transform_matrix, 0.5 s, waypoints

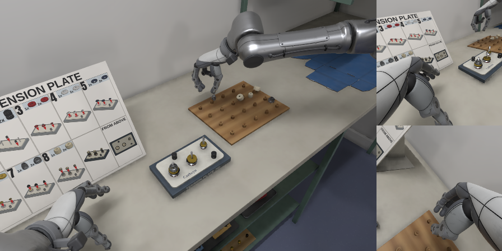R 677 -340 120, 0 1 -100, 95 30 0, 25, tips 15 30 134, 26 71 135, 7 71 135, -10 43 72. L 532 127 78, -6 -45 -89, -91 40 -15, 104, tips 9 10 133, 25 -112 135, 6 -113 135, -11 -113 131. Base. Camera 189 160 601, 56 -47 -68, -67 -74 -4
right matrix: -0.302 0.953 -0.004 0.677 0.953 0.302 0.006 -0.340 0.007 -0.002 -1.000 0.120; gripper: 0.025; thumb: 0.015 0.030 0.134; index: 0.026 0.071 0.135; middle: 0.007 0.071 0.135; ring: -0.010 0.043 0.072
left matrix: -0.421 -0.905 -0.058 0.532 -0.796 0.399 -0.455 0.127 0.435 -0.145 -0.889 0.078; gripper: 0.104; thumb: 0.009 0.010 0.133; index: 0.025 -0.112 0.135; middle: 0.006 -0.113 0.135; ring: -0.011 -0.113 0.131
base: 0.000 0.000 0.000

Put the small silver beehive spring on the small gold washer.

right matrix: -0.210 0.978 0.006 0.715 0.978 0.210 0.001 -0.416 0.000 0.006 -1.000 0.104; middle: 0.007 0.072 0.135
left matrix: -0.421 -0.905 -0.058 0.532 -0.797 0.399 -0.454 0.127 0.434 -0.144 -0.889 0.078
